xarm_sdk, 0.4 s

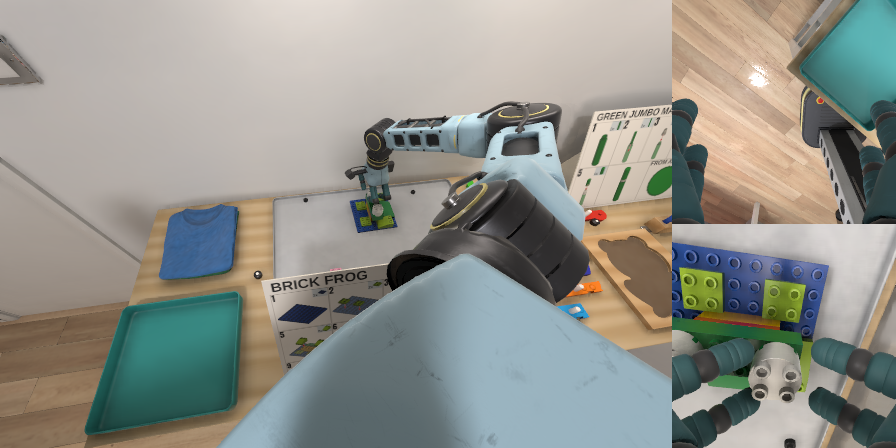R 383 -536 56, 0 0 -100, 87 -50 0, 31, tips 19 -24 109, 19 23 109, -19 24 109, -19 -23 109. L 456 341 370, 0 0 -100, 0 -100 0, 112, tips 19 66 131, 19 -66 131, -19 -66 131, -19 66 131. Base. Head -48 55. Camera 101 -54 676, 38 -43 -82, -74 -67 0
right.set_servo_cartesian([382.7, -535.8, 55.7, -180.0, -0.2, 60.0])
right.set_gripper_position(236)
right.move_thumb(18.7, -24.2, 108.9)
right.move_index(18.6, 23.1, 109.1)
right.move_middle(-18.6, 23.6, 108.9)
right.move_ring(-18.6, -23.2, 108.9)
left.set_servo_cartesian([455.7, 340.5, 370.2, 180.0, 0.1, 0.0])
left.set_gripper_position(850)
left.move_thumb(18.6, 66.1, 131.0)
left.move_index(18.6, -66.1, 131.0)
left.move_middle(-18.6, -66.1, 131.0)
left.move_ring(-18.6, 66.1, 131.0)
base.move(0.0, 0.0, 0.0)
head.move(-48.0, 54.9)

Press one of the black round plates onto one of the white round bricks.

right.set_servo_cartesian([375.4, -547.4, 86.4, -180.0, -0.1, 58.2])
right.set_gripper_position(162)
right.move_thumb(18.7, -18.7, 109.1)
right.move_index(18.6, 18.0, 109.1)
right.move_middle(-18.6, 18.5, 108.9)
right.move_ring(-18.6, -18.1, 109.0)
left.set_servo_cartesian([455.9, 340.6, 369.9, 180.0, 0.1, 0.0])
base.move(-0.1, -0.1, 0.0)
